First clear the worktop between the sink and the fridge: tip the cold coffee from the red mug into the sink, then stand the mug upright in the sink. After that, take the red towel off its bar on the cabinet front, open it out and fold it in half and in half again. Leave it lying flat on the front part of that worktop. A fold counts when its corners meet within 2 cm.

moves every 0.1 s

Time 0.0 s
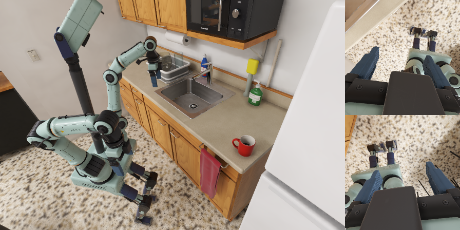C540 R436652356500600500485500401094e364612367 L464631488500600500485500401094e400612484

hold
R500497500 L500497500
R501491500e500492497 L500491500e500491500
R501481500e500483495 L501481500e500482502
R502472500e501475495 L501471500e501473505
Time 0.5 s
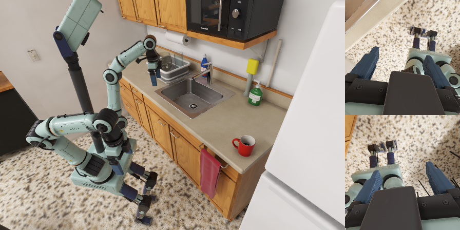C540 R436650356500600500485500401094e365610366 L463628488500600500485500401094e401610484

R502466500500500500500e502472495 L503465499e502470502
R502466500e501471496 L502465500500500500500e502469504
R501466500e501470497 L501467500e500468505
R500470500e499471498 L500470500500500500500e498469510
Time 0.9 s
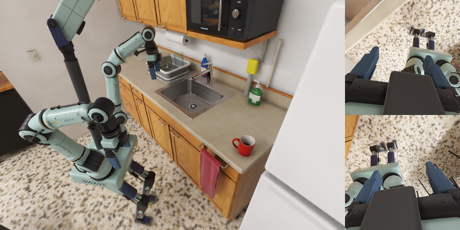C540 R437638356500600500485500401094e365600365 L464617488501600500485500401094e401599486

R500476500e498472499 L500477500e495469509
R498486500e496478499 L499486500e493475507
R498495500 L499495500500500501500
hold
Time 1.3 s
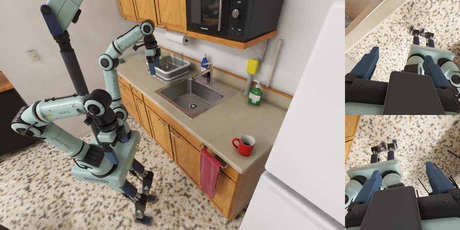C540 R437632356500600500485500401094e364592364 L464611488500600500485500401094e399590488

hold
hold
hold
hold
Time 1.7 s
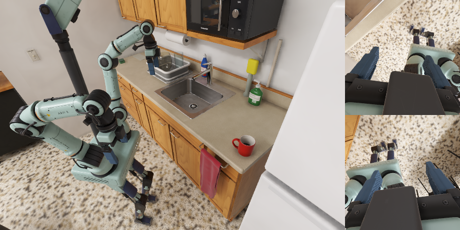C540 R436633356500600500485500401094e364593364 L463611488500600500485500401094e400591489

L507504496500500498500
L513509491499500496500
L524518482499501493500
L536525474498501491500
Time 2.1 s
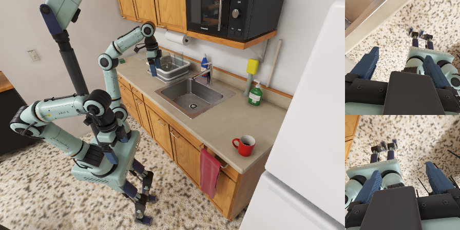C540 R436633356500600500485500401094e364593364 L467613486503600499484500401094e400590488

L548533466498502489500
L554537461498502487500
L557540459497502486500
L558540458497502485500
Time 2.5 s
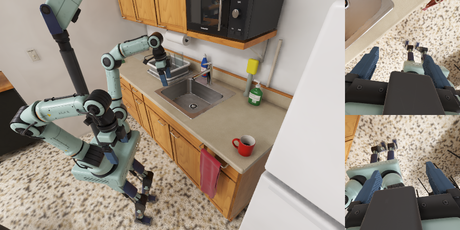C540 R436633356500600500485500401094e364593364 L483625473516599497482500402094e404591490

L559540458497502485500
L560540457497502485500
L560540456497502485500
L559541457497501485500
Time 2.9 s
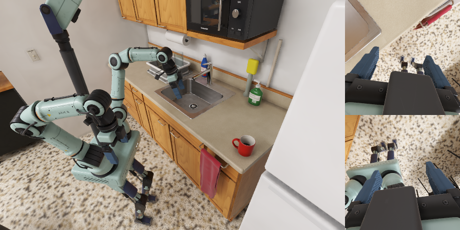C540 R436633356500600500485500401094e364593364 L502639459531595493480499402094e415594491

L559540457497502484500
L559540457497502484500
L559539457497502484500
L559540457497502485500
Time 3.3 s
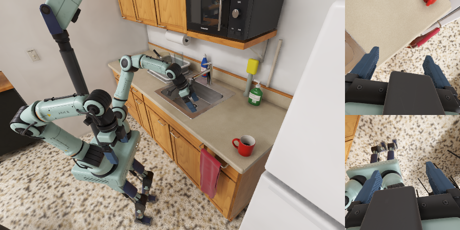C540 R436633356500600500485500401094e364593364 L521652444547588489478499402094e431599491

L558539457497502485500
L559540457497502485500
L558539457497502484500
L558539458497502485500e546534474
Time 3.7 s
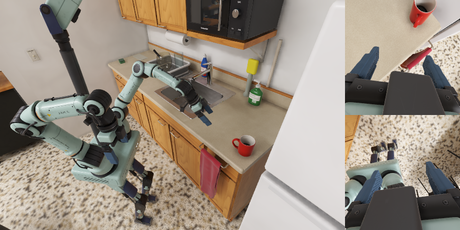C540 R436633356500600500485500401094e364593364 L540665430560579485476500403094e447608485

L554537460497502486500e542535473
L549533464497502487500e537534472
L539526472498501489500e527527476
L528518481499501492500
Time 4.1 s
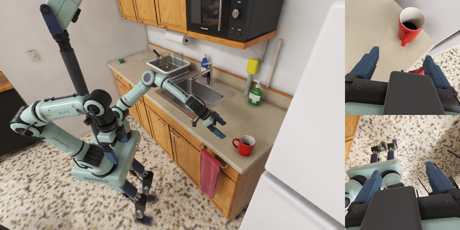C540 R436633356500600500485500401094e364593364 L556677417570569481474500403094e459619476

L516510490500500495500
L508504496
hold
hold
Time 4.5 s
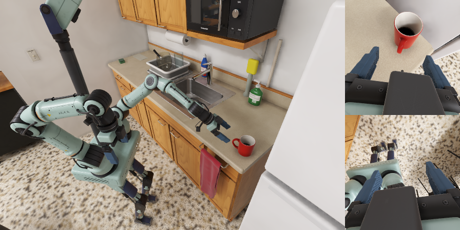C540 R436633356500600500485500401094e364593364 L560679414573566481474501403094e462622472

hold
L504505501499502498500
L507510501499505497500
L512520501498509495500
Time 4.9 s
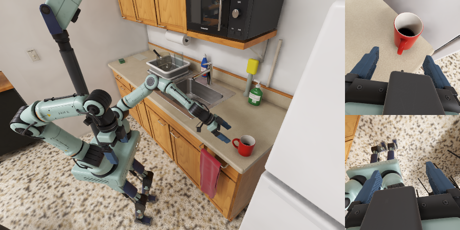C540 R436633356500600500485500401094e364593364 L561681414574564478471500404094e462623473

L516525499497512493500
L519528498498512493500
L520526497498509494500
L519521494499506497500
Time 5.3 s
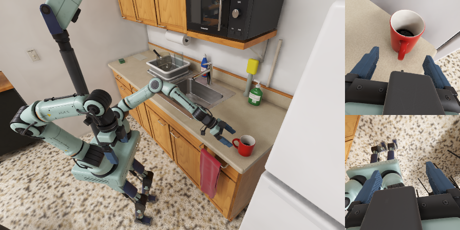C540 R436633356500600500485500401094e364593364 L568690413575558467460500409094e466629474

L518517494
L516512494
L512508495
L507504497
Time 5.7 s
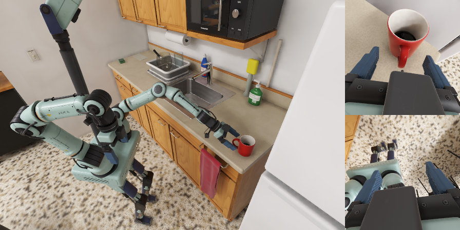C540 R436633356500600500485500401094e364593364 L572694411574558466458500409094e470636472

L503502499
hold
L500500500500500500477
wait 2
L500500500
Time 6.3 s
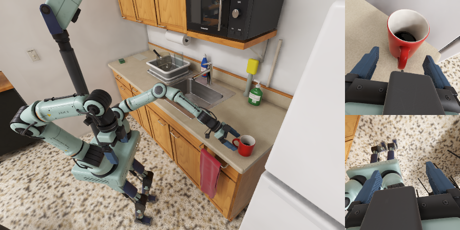C540 R436633356500600500485500401094e364593364 L573694411574558466458500409089e470637471

hold
hold
L500500500500500500476
hold
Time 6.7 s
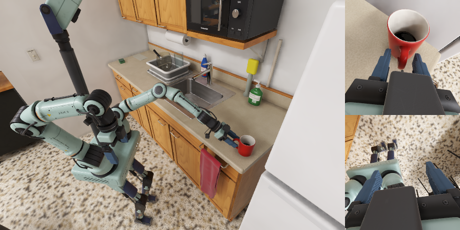C540 R436633356500600500485500401094e364593364 L573694411574558466458500409047e470637471

hold
hold
L500500500500500500474
hold
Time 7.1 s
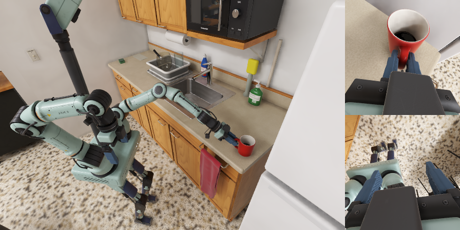C540 R436633356500600500485500401094e364593364 L573694411574558466458500409021e470637471

hold
hold
L500500500500500500479
hold
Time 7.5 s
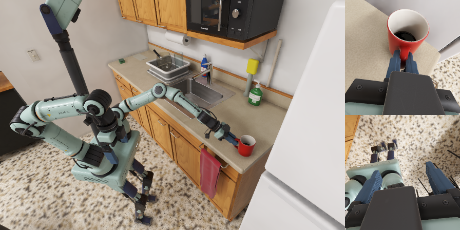C540 R436633356500600500485500401094e364593364 L573694411574558466458500409014e470637471

hold
hold
hold
hold
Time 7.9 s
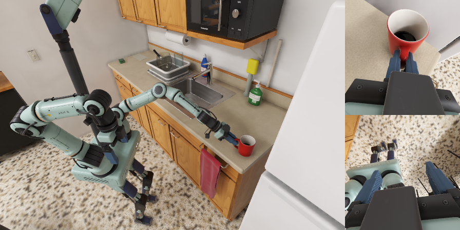C540 R436633356500600500485500401094e364593364 L573694411574558466458500409014e470637471

hold
hold
hold
hold
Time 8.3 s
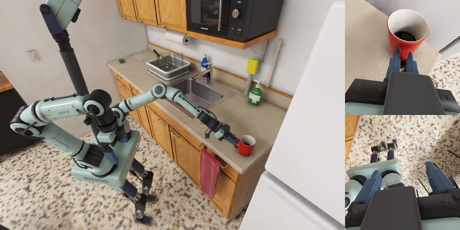C540 R436633356500600500485500401094e364593364 L573694411574558466458500409014e470637471

L499497500
L498492501
L495484502
L492476505
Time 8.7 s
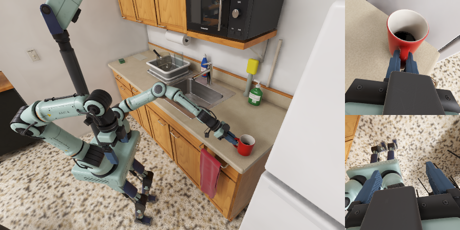C540 R436633356500600500485500401094e364593364 L572692412574559466458500409014e470636472

L490471512499499498500
L488472523499498498500
L486477539500496499500e480472525
L484483552500494499500e477472530
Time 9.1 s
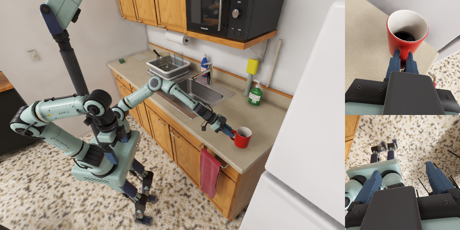C540 R436633356500600500485500401094e364593364 L568684420575558468461500408014e465628477

L482489563500493499500e473472532
L481492570500493499500e470472531
L480494574500493500500
L480494576500492500500
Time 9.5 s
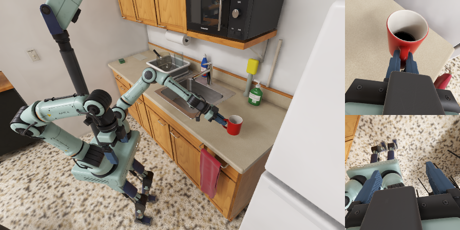C540 R436633356500600500485500401094e364593364 L562681443577558474468500405014e456619488

L480494576500492499500
L480494576500492499500
L480495575500492499500
L480494575500492500500
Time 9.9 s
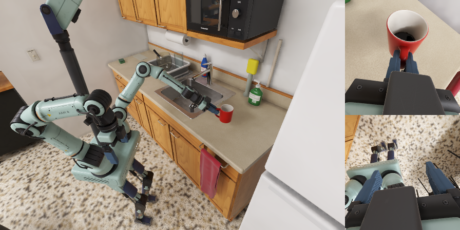C540 R436633356500600500485500401094e364593364 L556680465579558480476500403014e446612497

L480494575500492500500
L480493575500492499500e474490518
L481493575500492499500
L480494576500492499500
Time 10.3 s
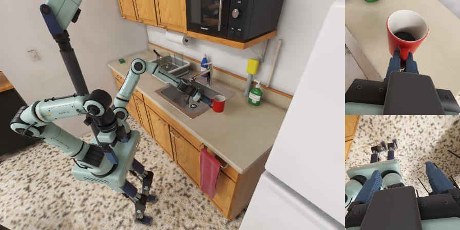C540 R436633356500600500485500401094e364593364 L549679493581558488486500401014e438608503

L480495574500493499500
L479496572502495499500
L477499568504498498500
L474503564506501498500
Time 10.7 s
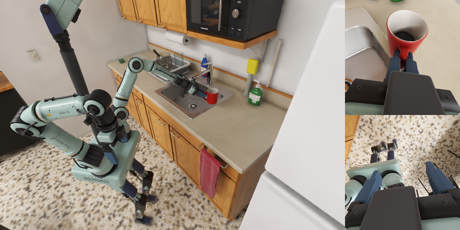C540 R436633356500600500485500401094e364593364 L543679516582557493490503401014e432607506

L471509560508504497500e486504519
L469512556510506497500
L469514553512508496500
L470515550514510496500
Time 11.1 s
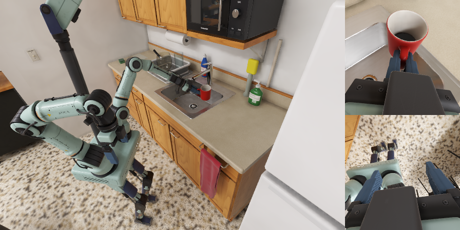C540 R436633356500600500485500401094e364593364 L533683535583556494483514402014e428608512

L473516546517511495500
L476516542520513494500
L482516536525514492500
L486516532528516491500
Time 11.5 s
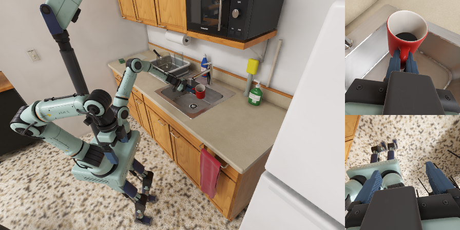C540 R436633356500600500485500401094e364593364 L526689549586551494471538412014e427612518

L489516528531517490500
L490515526532517489500
L491513522532516490500
L493510518531515491500e496517517
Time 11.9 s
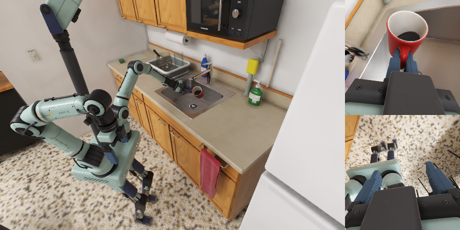C540 R436633356500600500485500401094e364593364 L523694558590543493462569438014e427619525

L497504512530514493500e496512512
L499500506530513494500
L501497502529512494500
L501495500529511495500
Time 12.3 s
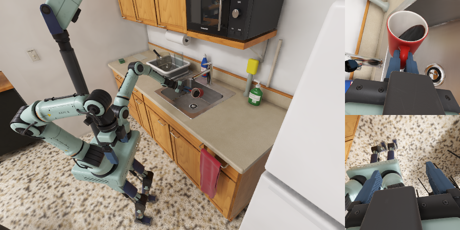C540 R436633356500600500485500401094e364593364 L523695560592539493461588471014e426622528

L501495499528511495500
L502494499528511495500
L502495499528511495500
L502495499528510495500
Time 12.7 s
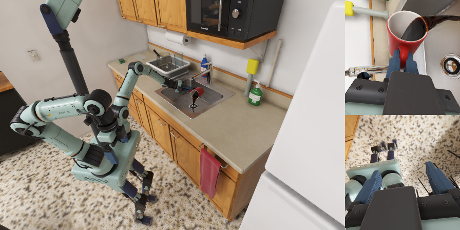C540 R436633356500600500485500401094e364593364 L523693560593536494464593501014e426622528

L501495499528510495500
L501494499528511495500
L502494499528511495500
L502495499528511495500
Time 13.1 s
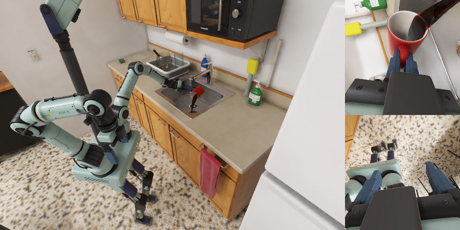C540 R436633356500600500485500401094e364593364 L524692560594532493473588539014e426622528

L502495499528510495500
L501495499527510495500
L501495499523508496500
L501496499518507497500
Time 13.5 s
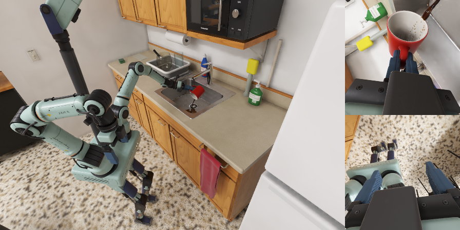C540 R436633356500600500485500401094e364593364 L524690559595530492483573566014e427622528

L501498499512504498500
L501498500507503498500
L500499500503501499500
hold
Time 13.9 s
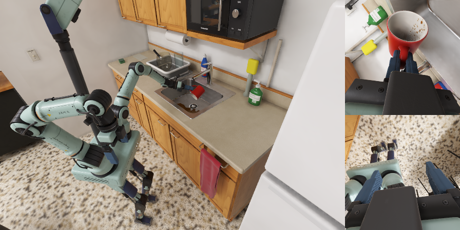C540 R436633356500600500485500401094e364593364 L525690559595529491486568572014e427623528

hold
hold
hold
L500501501494498500500e497502503
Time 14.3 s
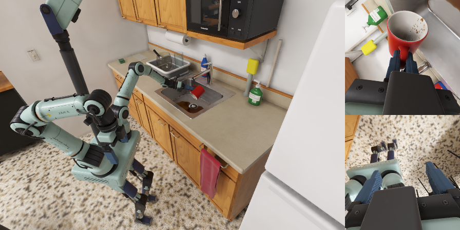C540 R436633356500600500485500401094e364593364 L525690559595529491486568572014e427622528

L501503503488495501500
L501507505476491503500
L502510507466487505500
L502512509456483507500
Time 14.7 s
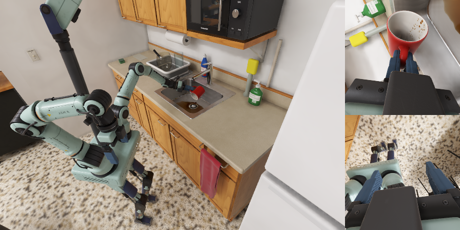C540 R436633356500600500485500401094e364593364 L525693561594532493475584549014e427624529

L503514510450480508500
L503515511447479508500
L503517511446478508500
L504517512446478508500
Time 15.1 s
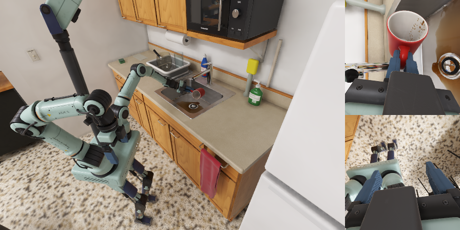C540 R436633356500600500485500401094e364593364 L526698564592539494460591487014e429626530

L506518512446477507500
L508520512447476507500
L511522513448474506500
L514524514449473506500
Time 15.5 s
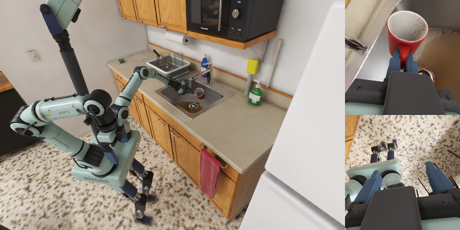C540 R436633356500600500485500401094e364593364 L529705569589545494464560429014e433632531

L515526515451472506500
L516528517455474506500
L516530517460477505500
L515533516470482503500
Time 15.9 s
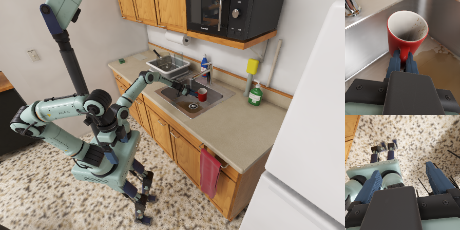C540 R436633356500600500485500401094e364593364 L535715574586550495486514402014e440642532

L513534514479488502500
L509533512489493501500
L506529508495497500500
L503522504e501525504
